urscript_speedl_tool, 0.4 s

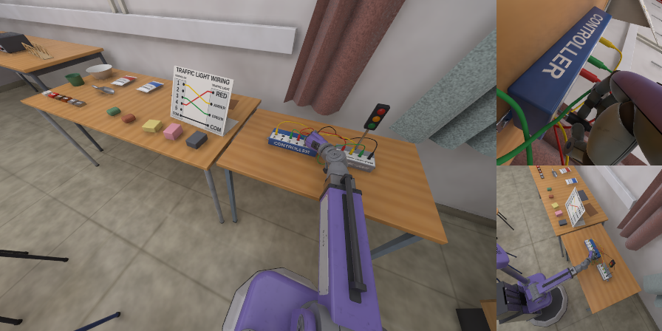R 340 533 650, 49 26 83, -87 3 50, 0, tips 18 36 104, 19 58 104, 7 33 78, -8 29 70, -17 31 63. Base. Head 23 49. Camera 610, 0 75 66, 100 0 0

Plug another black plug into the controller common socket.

speedl(in_tool([0.006, -0.002, 0.001, 0.00, 0.00, 0.00]), a=5)
rq_move(255)
set_thumb([0.000, 0.000, 0.000])
set_index([0.000, 0.000, 0.000])
set_middle([0.000, 0.000, 0.000])
set_ring([0.000, 0.000, 0.000])
set_little([0.000, 0.000, 0.000])
set_base([0.000, 0.000, 0.000])
set_head([0.00, 0.00])
